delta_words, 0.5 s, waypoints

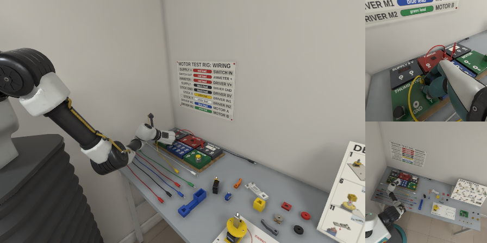R -110 532 937, 3 74 67, 100 -1 -4, 0, tips 18 35 124, 17 55 125, 7 45 63, -10 42 56, -22 42 51. Base. Camera 580, -3 41 91, 100 7 0

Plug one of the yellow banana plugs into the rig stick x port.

R right 1 up 4 near 1 tipnear 1 open 3t500496500i499503500m500500500r500500500l501500500 B500500500
